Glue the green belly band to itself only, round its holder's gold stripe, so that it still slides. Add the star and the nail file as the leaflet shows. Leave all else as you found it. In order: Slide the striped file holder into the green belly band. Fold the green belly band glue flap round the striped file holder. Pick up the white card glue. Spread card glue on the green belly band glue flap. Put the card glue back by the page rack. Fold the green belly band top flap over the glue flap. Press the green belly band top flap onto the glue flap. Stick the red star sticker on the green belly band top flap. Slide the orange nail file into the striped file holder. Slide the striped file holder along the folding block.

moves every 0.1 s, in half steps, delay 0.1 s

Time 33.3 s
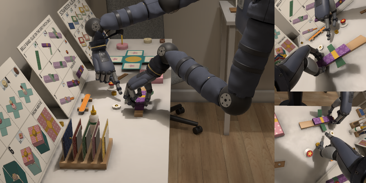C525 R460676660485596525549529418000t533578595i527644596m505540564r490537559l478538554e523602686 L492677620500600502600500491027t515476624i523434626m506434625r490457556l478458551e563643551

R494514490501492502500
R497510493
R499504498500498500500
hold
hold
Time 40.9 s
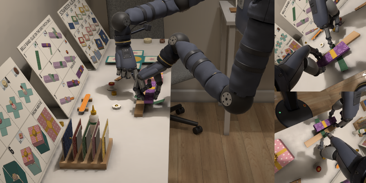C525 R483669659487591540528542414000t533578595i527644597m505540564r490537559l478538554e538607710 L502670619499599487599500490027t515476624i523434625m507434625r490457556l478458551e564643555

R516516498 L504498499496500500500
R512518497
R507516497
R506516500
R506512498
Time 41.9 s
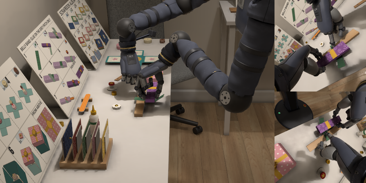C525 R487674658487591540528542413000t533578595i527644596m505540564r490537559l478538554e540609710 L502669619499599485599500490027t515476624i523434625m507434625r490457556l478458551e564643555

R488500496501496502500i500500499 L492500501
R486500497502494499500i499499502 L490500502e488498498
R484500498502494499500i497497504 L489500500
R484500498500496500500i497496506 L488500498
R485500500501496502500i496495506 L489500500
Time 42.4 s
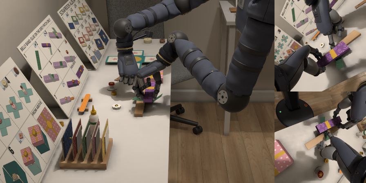C525 R483674658486591539532542415000t533578595i527644596m505540564r490537559l478538554e537609708 L500669619499599485599500490027t515476624i523434625m507434625r490457556l478458551e562643555

R483502500501494502500i497495506 L490500502
R483502500503494501500i498497503 L488500503
R485504500503496501500i500500499 L487500501i500506499m499508497
R485504500503496501500i502504494 L487500499
R484502498503494501500i502504493 L487500501
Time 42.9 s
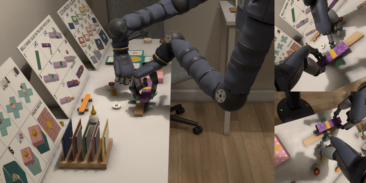C525 R479674657484591538536541416000t533578595i526643597m505540564r490537559l478538554e535608705 L497669619499599485600500490027t515476624i524434625m506434625r490457556l478458551e560642556

R486500497501494502500i502503496 L490500502501500502500
R488498498501496502500i501500500 L492500501
R491496499i500498504
R496498500500498500500i499497504 L496498501
Ri499498503 L498500501
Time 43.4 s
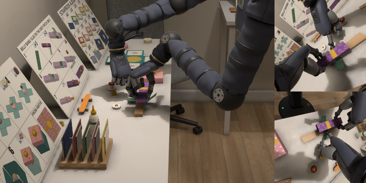C525 R476674657482591538539542418000t533578595i528645594m505540564r490537559l478538554e533607703 L494669620498599485600500490027t515476624i524434625m506434625r490457556l478458551e559642557

hold
hold
hold
hold
hold
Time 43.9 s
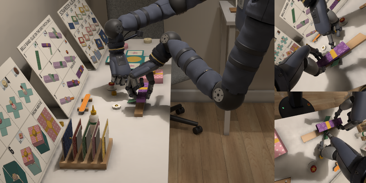C525 R476674657482591538539542418000t533578595i527644596m505540564r490537559l478538554e533607703 L494669620498599485600500490027t515476624i524434625m506434625r490457556l478458551e559642557

R500498500
R502496499
R502494499
R503494497
R507492495
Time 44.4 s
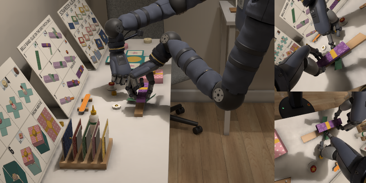C525 R476673657482591538539542418000t533578595i527644596m505540564r490537559l478538554e533607703 L494669620498599485600500490027t515476624i524434625m506434625r490457556l478458551e559642556

R511492496 L502498499
R513496495 L506498500
R513498495 L511496500
R513500495 L511496500
R509502496 L510496498
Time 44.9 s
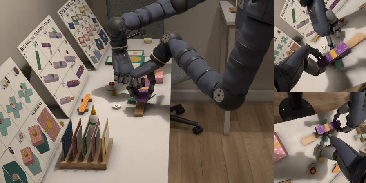C525 R479672655482591538539542418000t533578595i527644596m505540564r490537559l478538554e535608705 L496669620498599485600500490027t515476624i524434625m506434625r490457556l478458551e560642556

R506504498 L508496499
R504502499
L502500499
hold
hold
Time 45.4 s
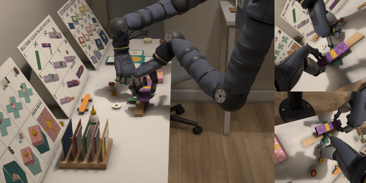C525 R480672655482591538539542418000t533578595i527644596m505540564r490537559l478538554e535608705 L497669619498599485600500490027t515476624i524434625m506434625r490457556l478458551e561642556

hold
R500504500
R500508500
R500508500
R500506500
R498504501
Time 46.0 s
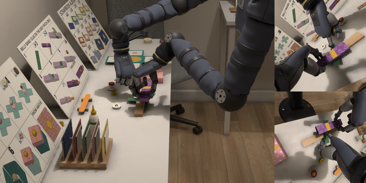C525 R480674655482591538539542418000t533578595i527644596m505540564r490537559l478538554e535609704 L497669619498599485600500490027t515476624i524434625m506434625r490457556l478458551e561642556

R496502501i499499501
R494502502
R493502503i498498502
R492502501i498497503
R492500501i498496504
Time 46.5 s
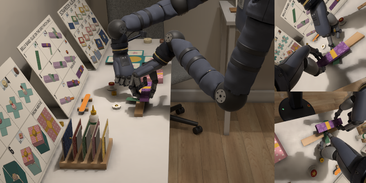C525 R479674655482591537539541418000t533578595i527644596m505540564r490537559l478538554e535608704 L497668619498599485600500490027t515476624i524434625m506434625r490457556l478458551e561642556

R494498500
R496494501e494490502
R494490507i501500501
R488486513i502501499
R488490518502502499500i502502498
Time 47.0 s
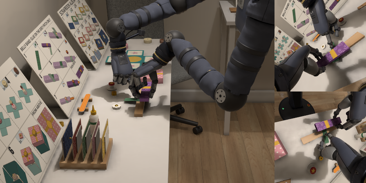C525 R477672657482591538539542418000t533578595i526642599m505540564r490537559l478538554e533606704 L497669619498599485600500490027t515476624i524434625m506434625r490457556l478458551e561642556

R487494522500504500500
R486498525500504500500
R486500525500506500500i500501499
R485502523500506500500
R487504522500506500500
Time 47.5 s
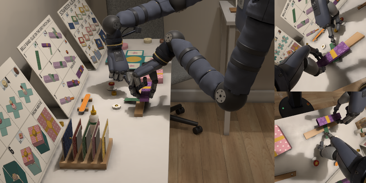C525 R473672663484591539535542416000t533578595i527644597m505540564r490537559l478538554e533605705 L497669619498599485600500490027t515476624i524434625m506434625r490457556l478458551e561642556

R489504517500504500500
R490508513500504500500
R490516508501504502500
R493522505
R496516501500502500500
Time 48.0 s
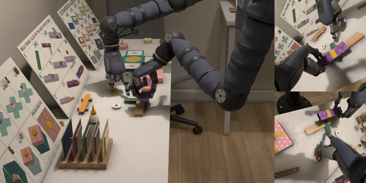C525 R470675666485591539532542415000t533578595i527644597m505540564r490537559l478538554e533606704 L497669619498599485600500490027t515476624i524434625m506434625r490457556l478458551e561642556

hold
R500500496
R501500491
R500500489
R499500487
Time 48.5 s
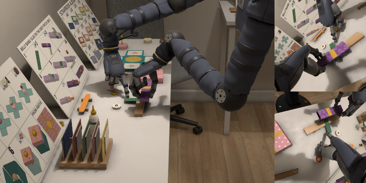C525 R470676665485591539532542415000t533578595i527644597m505540564r490537559l478538554e532606703 L497669619498599485600500490027t515476624i524434625m506434625r490457556l478458551e561642556

R499498487
R499498487
R500500489
R502500493
R500500496
